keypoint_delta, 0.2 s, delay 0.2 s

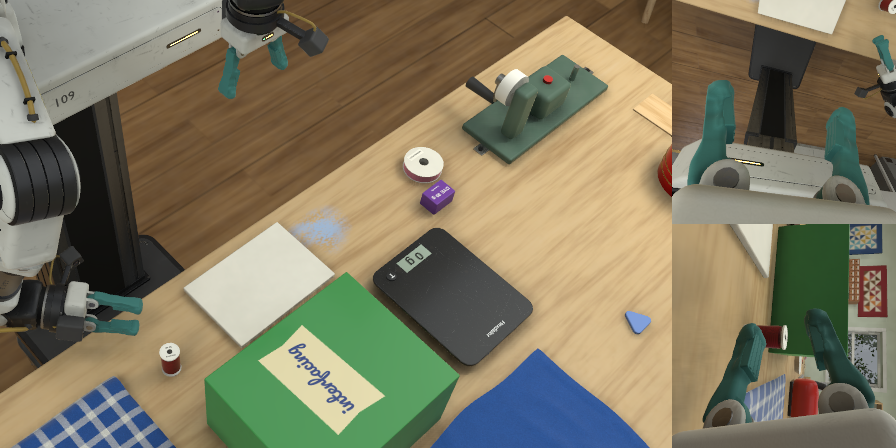R -196 1086 640, 98 17 2, 17 -97 18, 32. L -34 762 819, 0 100 0, -72 0 -69, 72. Camera 1149, 8 79 61, 100 -9 0

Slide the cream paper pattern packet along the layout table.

R496501507501498497500498497 L500512497500501499500501499
